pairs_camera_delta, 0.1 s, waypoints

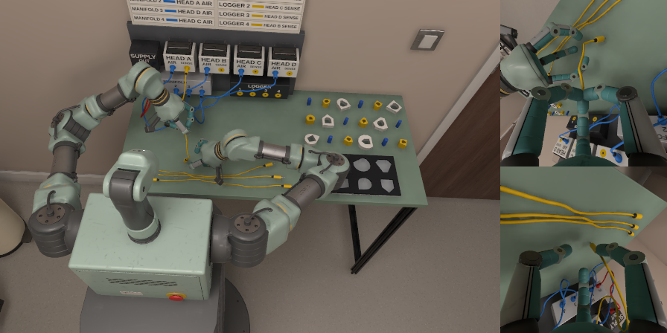R -174 -23 1333, -58 17 80, -75 -48 -45, 43, tips 0 -29 147, 26 15 147, -26 15 146. L -202 -123 1264, 38 50 78, -92 11 38, 0, tips 0 7 133, 6 -4 133, -6 -5 133. Base. Camera 2035, 5 -53 -85

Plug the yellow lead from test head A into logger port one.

R: position x=-41 y=-1 z=+16 rotation rx=+2.0 ry=+5.9 rz=+1.5 grip=-2 thumb thumb_x=+0 thumb_y=+0 thumb_z=+0 index index_x=-1 index_y=+0 index_z=+0 middle middle_x=+1 middle_y=+0 middle_z=+0 | L: position x=+1 y=+0 z=+0 grip=+9 thumb thumb_x=+0 thumb_y=-15 thumb_z=-13 index index_x=-20 index_y=+12 index_z=-20 middle middle_x=+19 middle_y=+12 middle_z=-20 | base forward=+0 left=+0 turn_left=+0.0
